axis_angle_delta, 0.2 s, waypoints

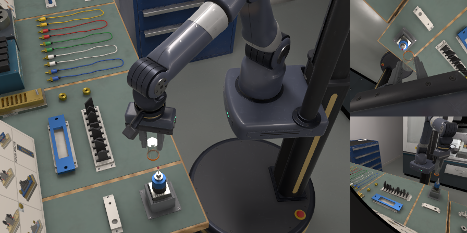R 428 357 246, 1 -1 -100, 97 -25 1, 29. Base. Camera 413 985 1054, -4 -66 -75, -100 7 0

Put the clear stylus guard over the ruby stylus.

position: -1.2 1.9 -1.7; rotation: 0.50 -0.16 -0.85 0.8; gripper: 1.9
base: 0.1 0.0 0.0
